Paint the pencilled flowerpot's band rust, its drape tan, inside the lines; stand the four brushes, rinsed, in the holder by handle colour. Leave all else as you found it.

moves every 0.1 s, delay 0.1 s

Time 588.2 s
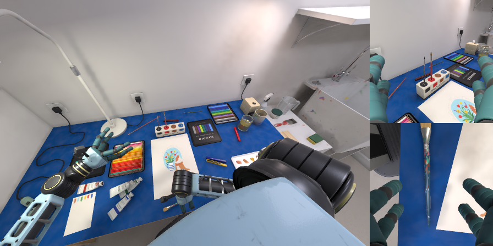C549 R502668279501600500460501591066t519461624i519544629m481541626r481457629e578615273 L431611322554500584584500446112t519566631i519434631m481434631r481566631e405601200 E466549

R503511496t500510489i500486485m500488487r500513485
R501505498t500508494i500490488m500491491r500510489
Rt500509497i500492493m500491495r500509493
Rt500503499i500492496m500491497r500508496
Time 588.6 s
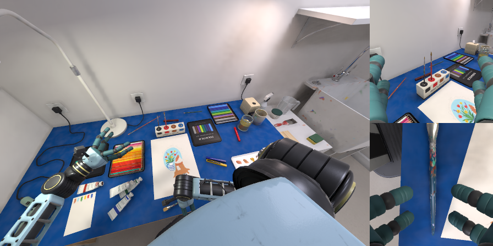C549 R503672278501600500460501591035t519476610i519527612m481526611r481473612e579615273 L431611322554500584584500446112t519566631i519434631m481434631r481566631e405601200 E466549

Rt500501500i500497500m500501500r500503500
Rt500504499i500497498m500498498r500502498
Rt500504500i500496500m500497500r500504500
Rt500501499i500496498m500495498r500503498
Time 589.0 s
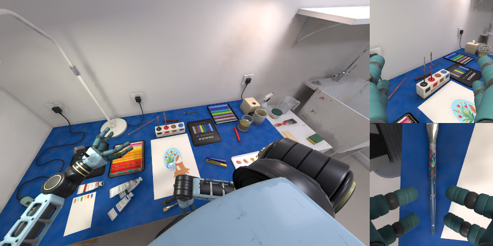C549 R503672278501600500460501591025t519481609i519522610m481522609r481478609e579615273 L431611322554500584584500446112t519566631i519434631m481434631r481566631e405601200 E466549

R501501500t500501500i500497500m500497500r500503500
R500503500t500502499i500498498m500498499r500502499
R500505500t500500501i500499500m500500501r500500501
R500508501r500501501
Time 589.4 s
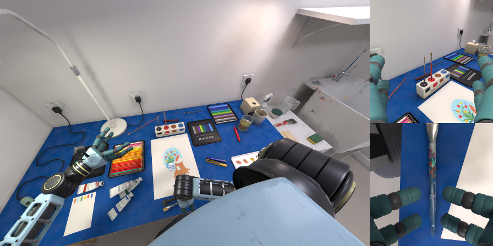C549 R503673278501600500460501591019t519483608i519518608m481518608r481481608e579615273 L431611322554500584584500446112t519566631i519434631m481434631r481566631e405601200 E466549

R501511501t500499501
R501513502
R501514501
R501513500
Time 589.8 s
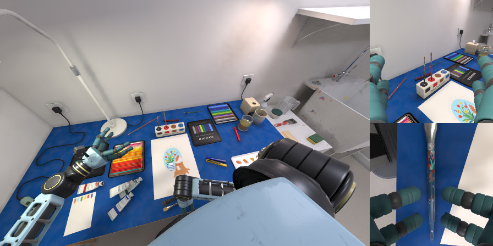C549 R503676278501600500460501591020t519482609i519518609m481519609r481482609e578615273 L431611322554500584584499446112t519566631i519434631m481434631r481566631e405601200 E466549

R501511500
R501508500
R501506499
hold
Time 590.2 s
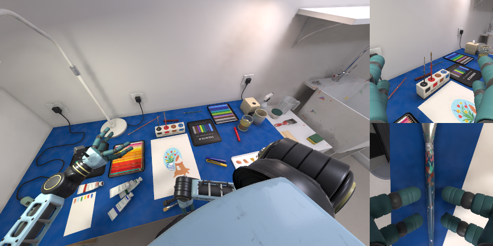C549 R503680279501600500460501592020t519482609i519518609m481519609r481482609e578615272 L431611322554500584584500446112t519566631i519434631m481434631r481566631e405601199 E466549

hold
R500501499
hold
hold
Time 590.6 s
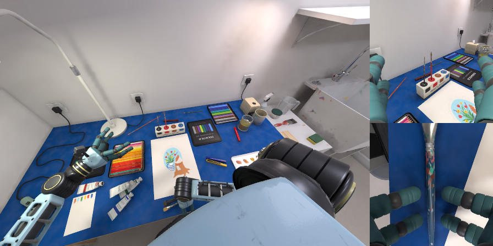C549 R503681278501600500460501591020t519482609i519518609m481519609r481482609e578615272 L431611322554500584584500446112t519566631i519434631m481434631r481566631e405601200 E466549

hold
hold
hold
hold
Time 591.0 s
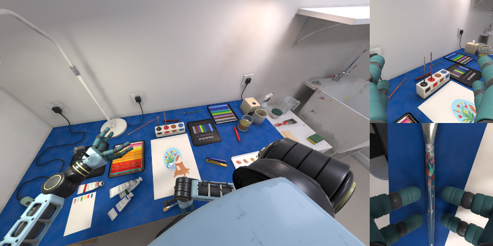C549 R502681278501600500460501591020t519482609i519518609m481519609r481482609e578615272 L431611322554500584584499446112t519566631i519434631m481434631r481566631e405601200 E466549

R501501500
hold
hold
R501501499
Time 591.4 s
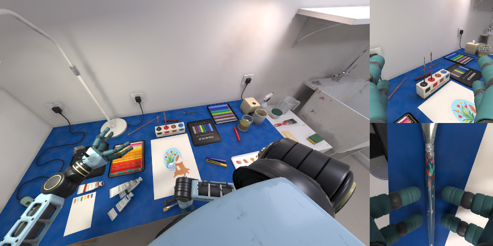C549 R503681278501600500460501591020t519482609i519518609m481519609r481482609e578615272 L431611322554500584584499446112t519566631i519434631m481434631r481566631e405601200 E466549

hold
R501501499
R500501499
R500501500
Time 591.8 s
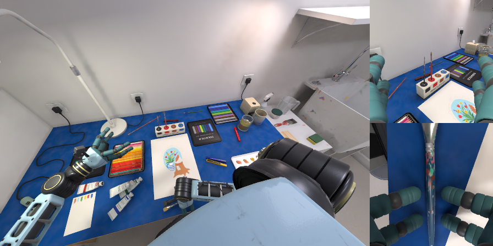C549 R503682278501600500460501591020t519482609i519518609m481519609r481482609e578615272 L431611322554500584584500446112t519566631i519434631m481434631r481566631e405601200 E466549

R500501500
R501501500t500505500i500495501m500495500r500505500
Rm500495500
R501501499t500505500i500495500m500495500r500505500
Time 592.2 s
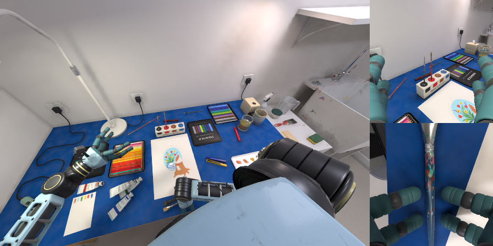C549 R502682278501600500460501591016t519484609i519516609m481516609r481484609e578615272 L431611322554500584584500446112t519566631i519434631m481434631r481566631e405601200 E466549

Rt500505500i500495500m500495500r500505500
Rt500505500i500495500m500495500r500505500
Rt500505500i500495500m500495500r500505500
Rt500500499i500501500m500497500r500501500
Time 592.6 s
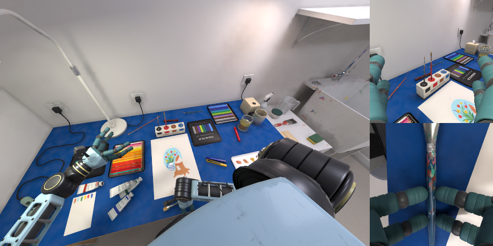C549 R503682278501600500460501591005t519490609i519511609m481511609r481490609e578615272 L431611322554500584584500446112t519566631i519434631m481434631r481566631e405601200 E466549

Rt500501498i500498498m500498498r500502498
Rt500502498i500496497m500497497r500504497
Ri500495497
Ri500496498
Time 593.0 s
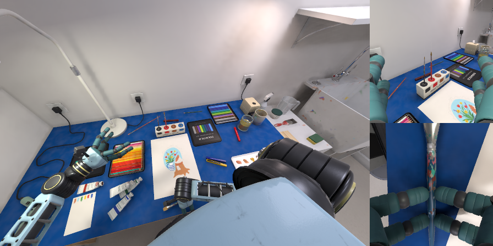C549 R503682278501600500460501591004t519490608i519510609m481510609r481490609e578615272 L431611322554500584584499446112t519566631i519434631m481434631r481566631e405601200 E466549

Rr500503498
hold
hold
R500499500501499500500
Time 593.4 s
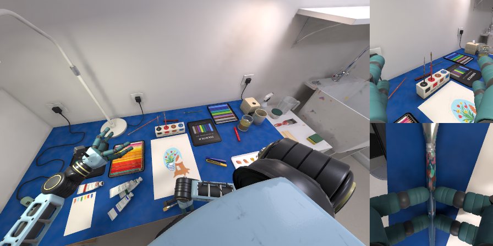C549 R503682278501600500460501591003t519490609i519510608m481510608r481491608e578615272 L431611322554500584584500446112t519566631i519434631m481434631r481566631e405601200 E466549

R500497500
R500495500
R501494499
R501493499t500502499
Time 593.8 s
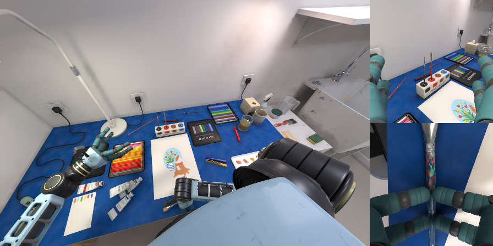C549 R502681278501600500459500591000t519492608i519508608m481508607r481492607e578615272 L431611322554500584584499446112t519566631i519434631m481434631r481566631e405601200 E466549

R501492499i500498499m500498499r500502499
R501492500
R501500499t500501500
Rm500498500
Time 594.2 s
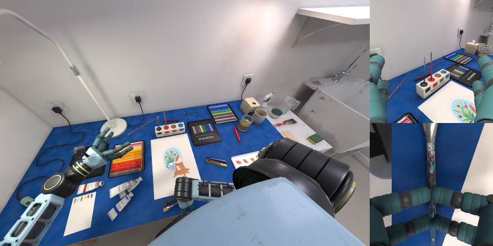C549 R503679278501600500459500591000t519493608i519507607m481507607r481494607e578615272 L431611322554500584584500446112t519566631i519434631m481434631r481566631e405601200 E466549

Rt500501500
Ri500498500r500502500
R500500500t500502499m500498499
Ri500498499
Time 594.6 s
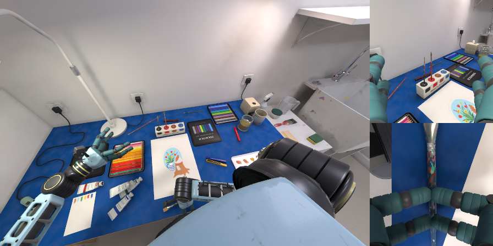C549 R503679278501600500459500591000t519493608i519507607m481507608r481494608e578615272 L431611322554500584584499446112t519566631i519434631m481434631r481566631e405601200 E466549

Rt500500499i500500499m500500499r500500499
Rt500495501i500504501m500504501r500496501
Rt500492501i500508501m500508501r500491501
Rt500492501i500509501m500508501r500491501
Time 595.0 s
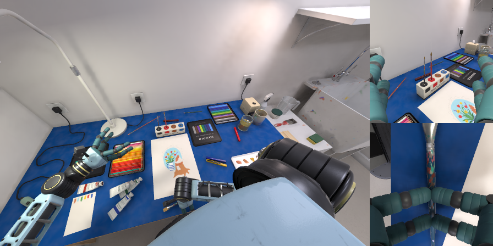C549 R502680278501600500459500591001t519491608i519508608m481509608r481492608e578615272 L431611322554500584584499446112t519566631i519434631m481434631r481566631e405601200 E466549

Rm500506501
hold
hold
hold
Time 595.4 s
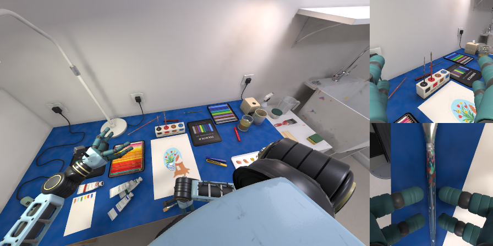C549 R502680278501600500459500591016t519484609i519516609m481516609r481484609e578615272 L431611322554500584584499446112t519566631i519434631m481434631r481566631e405601200 E466549

hold
hold
R500501500
R500503500
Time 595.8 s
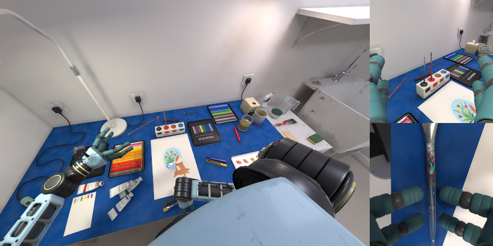C549 R502680278501600500459500591016t519484609i519516609m481516609r481484609e578615272 L431611322554500584584499446112t519566631i519434631m481434631r481566631e405601200 E466549

R500503500
R501503500
R501502500
R501502499
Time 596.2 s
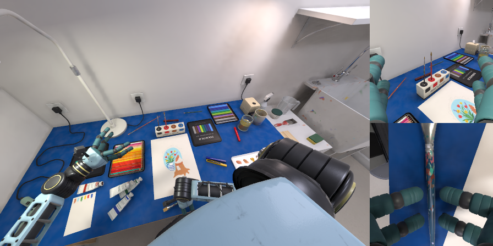C549 R502681278501600500459500591016t519484609i519516609m481516609r481484609e578615272 L431611322554500584584499446112t519566631i519434631m481434631r481566631e405601200 E466549

hold
hold
hold
R500501500
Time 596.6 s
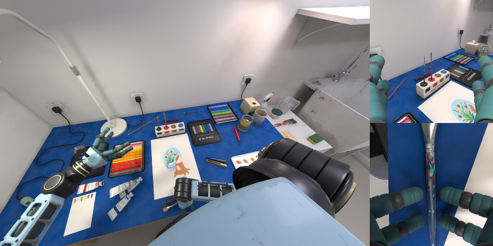C549 R502681278501600500459500591016t519484609i519516609m481516609r481484609e578615272 L431611322554500584584499446112t519566631i519434631m481434631r481566631e405601200 E466549

R500502500
hold
hold
hold
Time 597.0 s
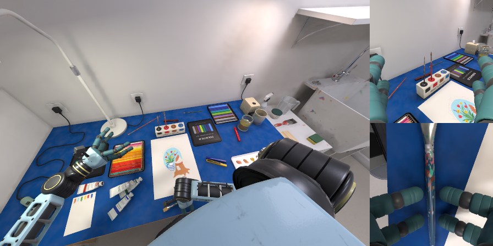C549 R502682278501600500459500591016t519484609i519516609m481516609r481484609e578615272 L431611322554500584584499446112t519566631i519434631m481434631r481566631e405601200 E466549

Rt500505500i500496500m500495500r500505500
hold
Rt500505500i500496500m500495500r500505500
Rt500505500i500496500m500495500r500505500
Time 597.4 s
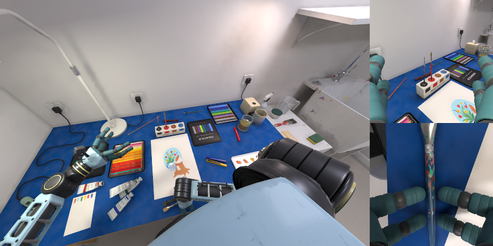C549 R502682278501600500459500591009t519488609i519513609m481512609r481488609e578615272 L431611322554500584584500446112t519566631i519434631m481434631r481566631e405601200 E466549

Rt500505500i500496500m500495500r500505500
Rt500505500i500496500m500495500r500505500
Rt500500499i500499499m500499499r500501499
Rt500501498i500497498m500497497r500503497
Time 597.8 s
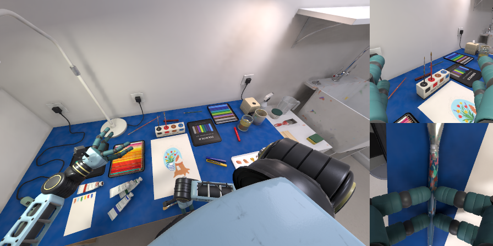C549 R502681278501600500459500591002t519492610i519511609m481509610r481491610e578615272 L431611322554500584584500446112t519566631i519434631m481434631r481566631e405601200 E466549

R501501500i500496497m500496496
hold
Ri500497498m500497498
Ri500498499m500498499
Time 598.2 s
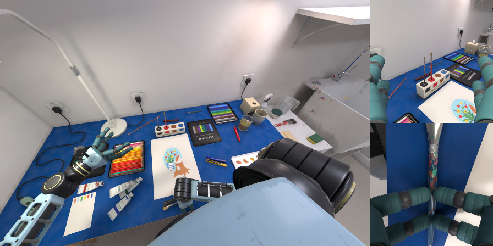C549 R502682278501600500459500591001t519492608i519509608m481508608r481491608e578615272 L431611322554500584584499446112t519566631i519434631m481434631r481566631e405601200 E466549

Ri500499499
hold
hold
hold
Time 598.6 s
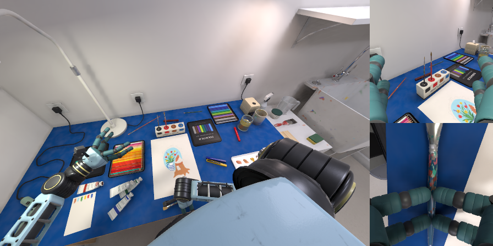C549 R502682279501600500459500591001t519492608i519509607m481508608r481492608e578615272 L431611322554500584584499446112t519566631i519434631m481434631r481566631e405601200 E466549

hold
hold
hold
R501500500
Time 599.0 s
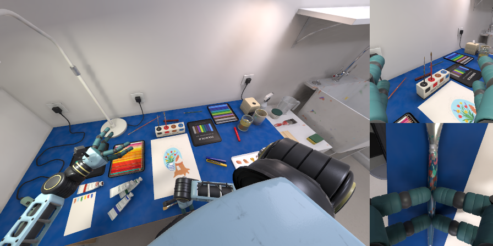C549 R502682279501600500459500591001t519492608i519509607m481508608r481492608e578615272 L431611322554500584584499446112t519566631i519434631m481434631r481566631e405601200 E466549

hold
hold
hold
hold
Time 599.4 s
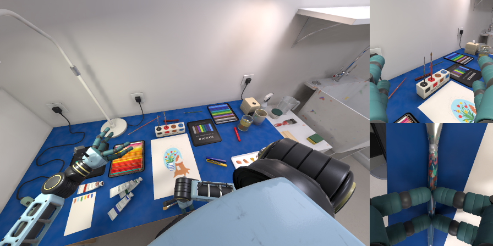C549 R502681279501600500459500591001t519492608i519509607m481508608r481492608e578615272 L431611322554500584584499446112t519566631i519434631m481434631r481566631e405601200 E466549

hold
R501500500
R501499500
Ri500499500
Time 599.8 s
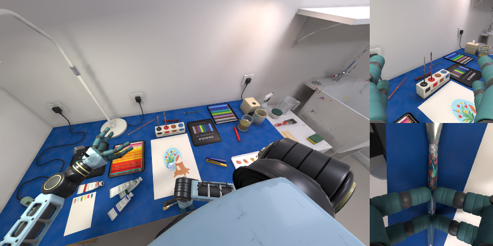C549 R502681279501600500459500591001t519492608i519509607m481508608r481492608e578615272 L431611322554500584584499446112t519566631i519434631m481434631r481566631e405601200 E466549

Rt500501499
hold
hold
hold
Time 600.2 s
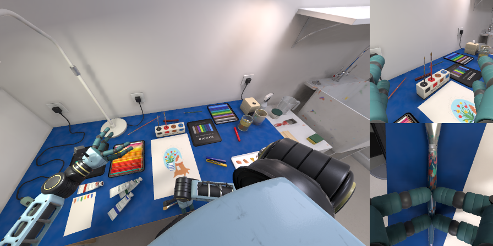C549 R502681279501600500459500591000t519493608i519509608m481508608r481492608e578615272 L431611322554500584584499446112t519566631i519434631m481434631r481566631e405601200 E466549

hold
hold
hold
hold
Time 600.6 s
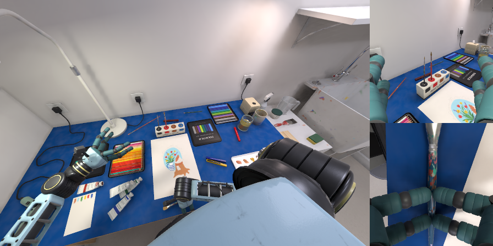C549 R502681279501600500459500591000t519493608i519509608m481508608r481492608e578615272 L431611322554500584584499446112t519566631i519434631m481434631r481566631e405601200 E466549

hold
hold
R501499500
hold
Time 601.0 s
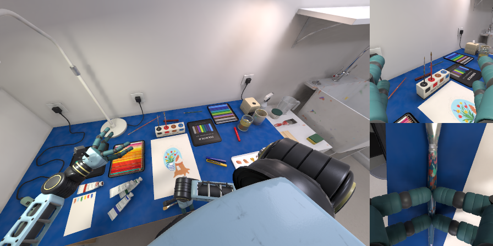C549 R502681279501600500459500591000t519493608i519509608m481508608r481492608e578615272 L431611322554500584584499446112t519566631i519434631m481434631r481566631e405601200 E466549

R501499499
R501499499
R501498499
hold
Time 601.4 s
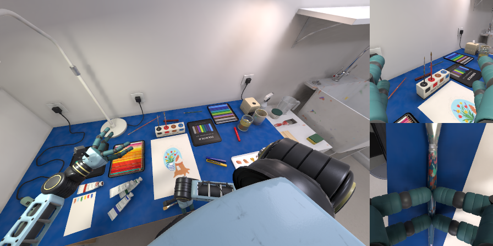C549 R502681279501600500459500591000t519493608i519509608m481508608r481492608e578615272 L431611322554500584584500446112t519566631i519434631m481434631r481566631e405601200 E466549

hold
R500499499
R500498499
hold
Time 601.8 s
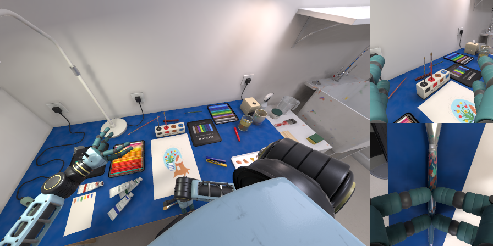C549 R502681279501600500459500591000t519493608i519509608m481508608r481492608e578615272 L431611322554500584584499446112t519566631i519434631m481434631r481566631e405601200 E466549

R500498499
hold
Rt500501500i500499499
R501499500
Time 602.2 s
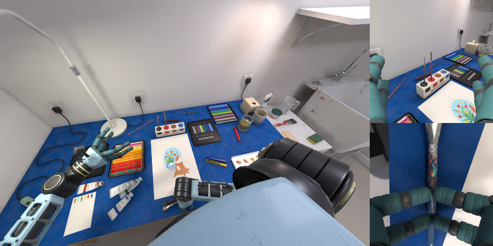C549 R502680278501600500459500591000t519493608i519509608m481508608r481492608e578615272 L431611322554500584584500446112t519566631i519434631m481434631r481566631e405601200 E466549

hold
hold
hold
hold
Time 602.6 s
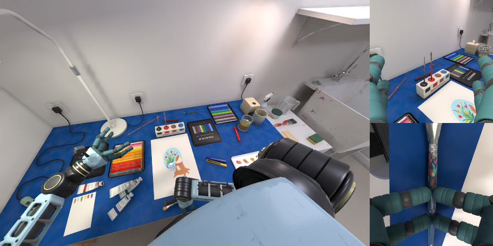C549 R502680279501600500459500591000t519493608i519509607m481508608r481492608e578615272 L431611322554500584584500446112t519566631i519434631m481434631r481566631e405601200 E466549

R501499499
R501498499
R501497500m500497498
R502497501
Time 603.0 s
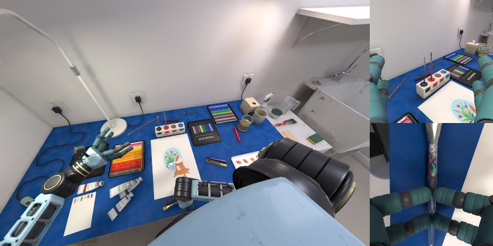C549 R502680278501600500459500591000t519493608i519509607m481508608r481492608e578615272 L431611322554500584584500446112t519566631i519434631m481434631r481566631e405601200 E466549

R502497501
R502496500
R502495500
R502495500
